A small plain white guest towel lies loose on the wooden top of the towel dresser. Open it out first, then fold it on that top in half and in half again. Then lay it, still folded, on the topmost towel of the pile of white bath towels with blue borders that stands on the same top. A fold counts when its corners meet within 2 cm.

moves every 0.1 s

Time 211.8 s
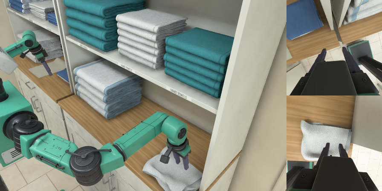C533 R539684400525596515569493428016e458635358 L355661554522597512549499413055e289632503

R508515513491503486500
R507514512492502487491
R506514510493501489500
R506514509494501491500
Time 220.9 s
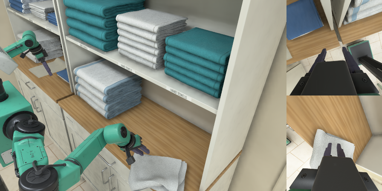C533 R502685418547580538587451495018e433627333 L355661554522597512549499413055e289632503

R501492510505498481505
R499494508504498481500
R497495507503498481504
R493496506502497481500
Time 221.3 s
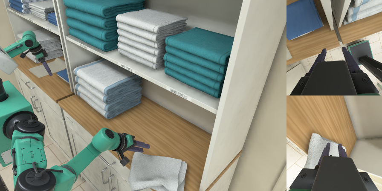C533 R501683422565562543571430494027e431628332 L355661554522597512549499413055e289632503

R491498504502496481504
R489499503501496481500
R488499503501496481505
R487499503501496481500
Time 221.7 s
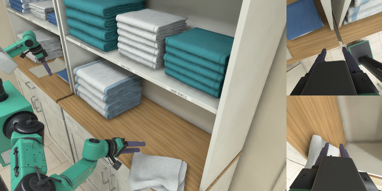C533 R497683424577542548549413496036e429631331 L355661554522597512549499413055e289632503

R486500502500496481504
R484502499500496481500e511499506
R481503497500496482517e515496507
R477506494499496484500e516497509
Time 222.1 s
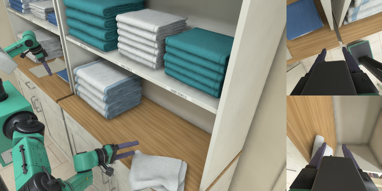C533 R490684424583520552525403498057e433632333 L355661554522597512549499413055e289632503

R476509490499497486513e517500511
R477513487499497488500e518503512
R481516486499498491500e519508512
R487520486500499493500e519511513
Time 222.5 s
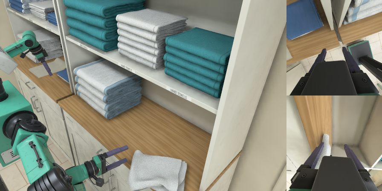C533 R480689419583506556508400499070e440633337 L355661554522597512549499413055e289631503

R493523487500499495500e517514513
R499525490e514515513
R503524491
R503515494
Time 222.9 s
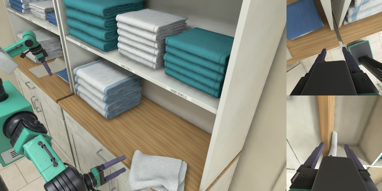C533 R479700414582502557503400499070e446639343 L355661554522597512549499413055e289632503

hold
hold
hold
R508502494
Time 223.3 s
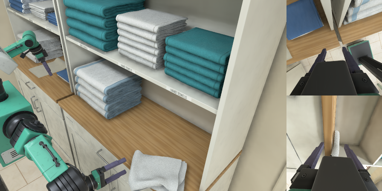C533 R479701414582502556503400499070e446640343 L355661554522597512549499413055e289632503

R516504488
R518503486
R517501486
R516500486
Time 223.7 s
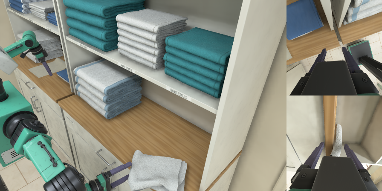C533 R486703409582502557503400499070e445638342 L355661554522597512549499413055e289632503

R515500486
R514500486
R514499487500501500483
R508498492
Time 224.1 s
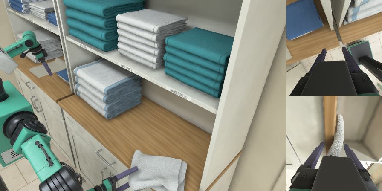C533 R493703403583503556503400499070e444636340 L355661554522597512549499413055e289632503

R502497497500500500465
hold
R499498500500500500490
R500498500500500500490
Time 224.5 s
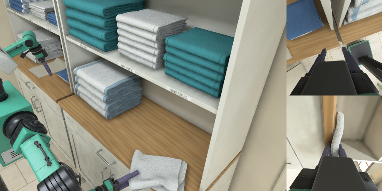C533 R494702403583503556504400499025e443635340 L355661554522597512549499413055e289632503

R500498499500500500490
R499497499500500500490
R499498499500500500492
R499499499500500500492
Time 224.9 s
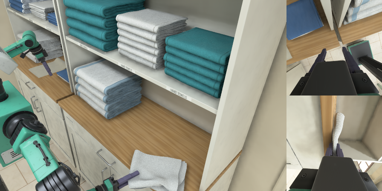C533 R494701403583503556504400499011e442634339 L355661554522597512549499413055e289632503

R500500499500500500494
R500500500500500500494
R500500500500500499495
R500499500500500499495
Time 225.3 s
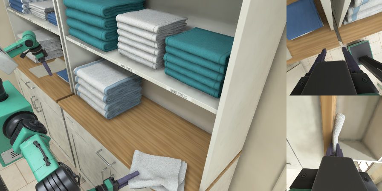C533 R494701403583502556503400499010e443634339 L355661554522597512549499413055e289632503

R499499499500500500495
hold
hold
R500491500500500502500
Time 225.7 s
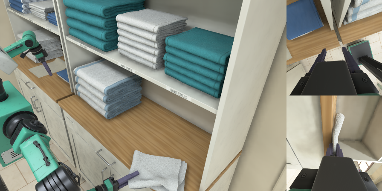C533 R494701403583503556504400499010e442634339 L355661554522597512549499413055e289632503

R501482502501501505500
R502476505502501508500
R503475507502501510500
R505474510503502512500
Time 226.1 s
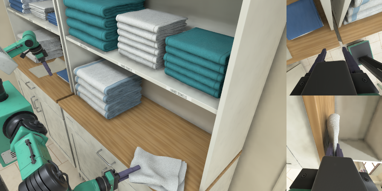C533 R495693404583511555515401498010e435625334 L355661554522597512549499413055e289632503

R507473512505503514500
R509473514506503516500
R510474516506504517500
R512475517507505517500
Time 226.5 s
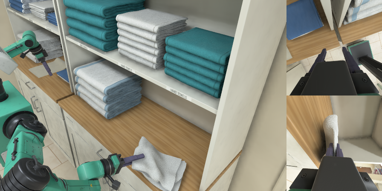C533 R499682410582526551536407490010e427617332 L355661554522597512549499413055e289632503

R514475517508505516500
R515475517508505516500
R515476517509506516500
R514477517509506515500
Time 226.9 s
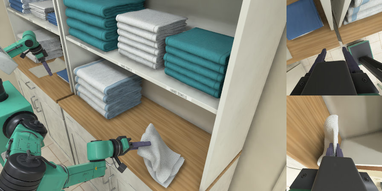C533 R505671418578539549555420477010e427613333 L355661554522597512549499413055e289632503

R514477518510506515500
R512477521510506515500
R509478523511507514500
R507479525512507513500e513483517
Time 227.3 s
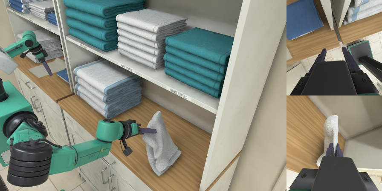C533 R511662428572549549568438462009e432607339 L355661554522597512549499413055e289632503

R506479527512507513500e514486518
R505479529513507513500e515490517
R503479530513506512500
R500480531513506511500
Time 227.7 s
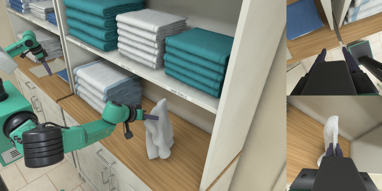C533 R513654441567553551574459446009e438602347 L355661554522597512549499413055e289632503

R497481531512506510500
R493482531512505509500
R489484532511504508500
R485486533509504506500
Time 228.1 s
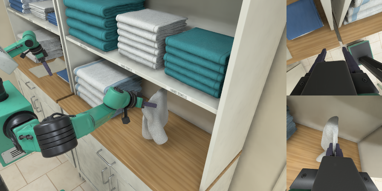C533 R510647455564554555573478436009e444600354 L355661554522597512549499413055e289632503

R482487533508504504500e508491522
R479488534508503504500
R478488534508502503500
R478488533508502503500
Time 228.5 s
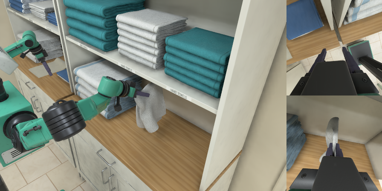C533 R502642470564552557571489430009e447595364 L355661554522597512549499413055e289632503

R479489531507502503500
R487493519505501502500
R495497506
hold
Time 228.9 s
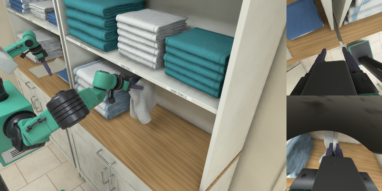C533 R496639479563550559570495429009e447593371 L355661555522597511549499413055e289632503

R500499497501501501500
R500499498
hold
hold
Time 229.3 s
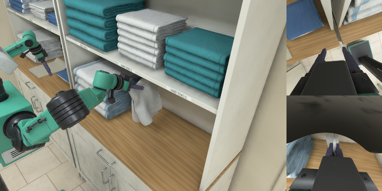C533 R496639479563550559570496428009e447593371 L355661554522597512549499413055e289632503

hold
hold
R501499498
hold
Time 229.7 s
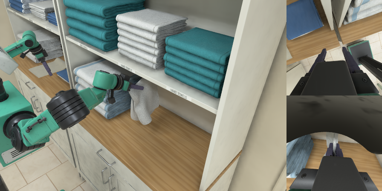C533 R496639478564550559570496428009e447593371 L355661554522597512549499413055e289632503

hold
hold
hold
hold
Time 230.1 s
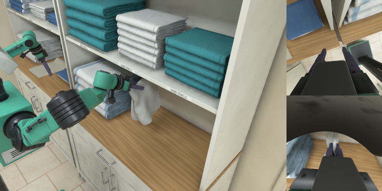C533 R496640478564550559570496428009e447593371 L355661554522597512549499413055e289632503

hold
hold
hold
hold
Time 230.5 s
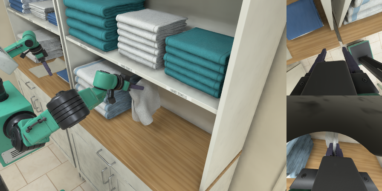C533 R496640478564550559570496428009e447593371 L355661554522597512549499413055e289632503

hold
hold
hold
hold
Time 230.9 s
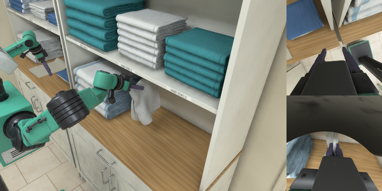C533 R496640478564550559570496428009e447593371 L355661554522597512549499413055e289632503

hold
hold
hold
hold
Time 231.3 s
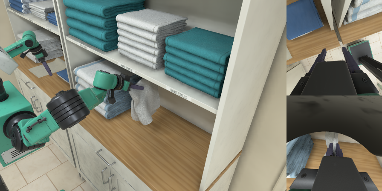C533 R496640478564550559570496428009e447593371 L355661554522597512549499413055e289632503

hold
hold
hold
hold
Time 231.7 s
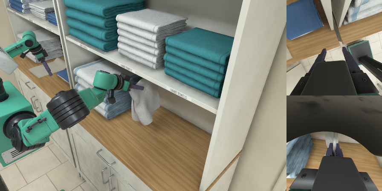C533 R496640478564550559570496428009e447593371 L355661554522597512549499413055e289632503

hold
hold
hold
hold
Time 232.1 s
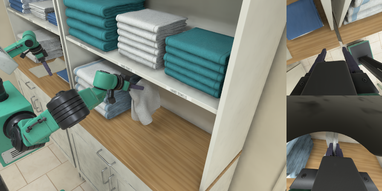C533 R496640478564550559570496428009e447593371 L355661554522597512549499413055e289632503

hold
hold
hold
hold
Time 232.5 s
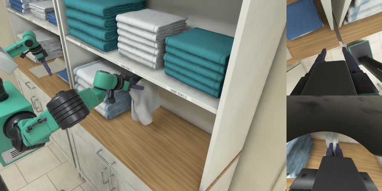C533 R496640478564550559570496428009e447593371 L355661554522597512549499413055e289632503

hold
hold
hold
hold
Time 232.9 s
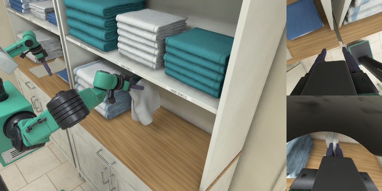C533 R496640478564550559570496428009e447593371 L355661554522597512549499413055e289632503

hold
hold
hold
hold
R500500487502500500500
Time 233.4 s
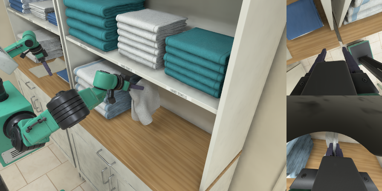C533 R496640478564550559570496428009e447593371 L355661554522597512549499413055e289632503

R500502475503500500500
R500502470504500500500
R500503470504501500500
R500503471503501499500
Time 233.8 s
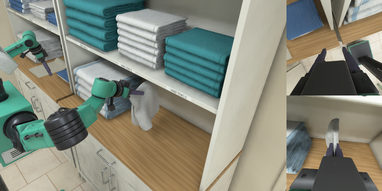C533 R497641467564547561570498428009e448602358 L355661554522597512549499413055e289632503

R501503472503501499500e496529470
R500502472
R499502474502500499500e490525475
R499502484502500500500e492513485
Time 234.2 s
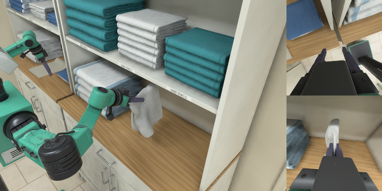C533 R497642456564544562570499428009e445614346 L355661554522597511549499413055e289632503

Re497504495
hold
hold
hold
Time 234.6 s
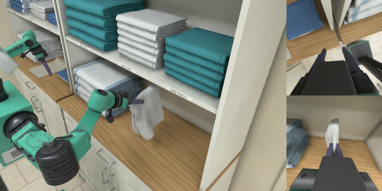C533 R497643455564544562570500428009e444615345 L355661555522597511549499413055e289632503

R499498498
hold
hold
hold
